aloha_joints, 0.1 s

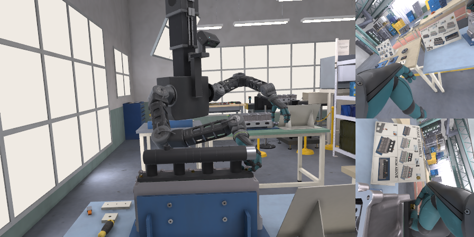R joints 44 29 -42 87 -3 -85 16, 670 -319 257, 5 -65 -76, 100 3 4, 7, tips 17 31 107, 18 64 108, 7 43 73, -10 40 66. L joints 35 108 -41 130 83 -42 26, 431 397 348, 0 -1 -100, -99 17 0, 80, tips 15 1 124, 23 -95 125, 6 -95 126, -10 -40 66. Torso joints 404. Base. Camera 1209 -1083 583, -76 63 -12, 64 76 -5
[0.604, 1.893, -0.715, 2.266, 1.455, -0.729, 0.453, 0.84, 0.015, 0.001, 0.124, 0.023, -0.095, 0.125, 0.006, -0.095, 0.126, -0.010, -0.040, 0.066, 0.766, 0.504, -0.727, 1.521, -0.055, -1.491, 0.274, 0.08, 0.017, 0.031, 0.107, 0.018, 0.064, 0.108, 0.007, 0.043, 0.073, -0.010, 0.040, 0.066, 0.404, 0.000, 0.000, 0.000]

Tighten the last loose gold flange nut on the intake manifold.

[0.604, 1.893, -0.715, 2.267, 1.454, -0.729, 0.454, 0.84, 0.015, 0.001, 0.124, 0.023, -0.095, 0.125, 0.006, -0.095, 0.125, -0.010, -0.040, 0.066, 0.765, 0.503, -0.727, 1.521, -0.056, -1.492, 0.276, 0.08, 0.017, 0.031, 0.107, 0.018, 0.062, 0.108, 0.007, 0.044, 0.074, -0.010, 0.040, 0.066, 0.404, 0.000, 0.000, 0.000]
